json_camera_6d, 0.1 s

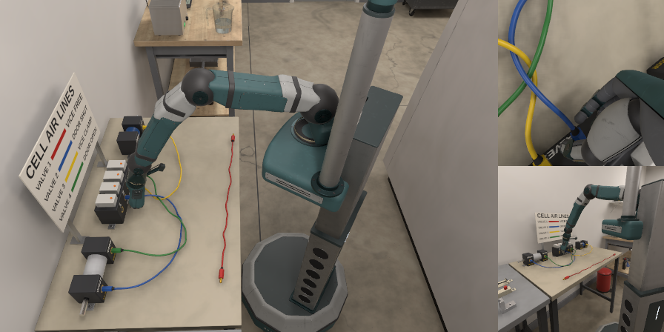R -428 115 1294, -44 5 90, 1 100 -5, 15, tips 15 26 124, 15 68 125, 6 44 74. Base. Camera 1107, 1 -66 -75
{"arm": {"position": [-0.428, 0.115, 1.294], "rotation": [0.898, 0.018, 0.440, 0.006, 0.999, -0.053], "gripper": 0.015, "thumb": [0.015, 0.026, 0.124], "index": [0.015, 0.068, 0.125], "middle": [0.006, 0.044, 0.074]}, "base": [0.000, 0.000, 0.000]}

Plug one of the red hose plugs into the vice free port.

{"arm": {"position": [-0.422, 0.109, 1.287], "rotation": [0.898, 0.018, 0.440, 0.005, 0.999, -0.051], "gripper": 0.025, "thumb": [0.015, 0.019, 0.124], "index": [0.014, 0.075, 0.125], "middle": [0.006, 0.044, 0.075]}, "base": [0.000, 0.000, 0.000]}
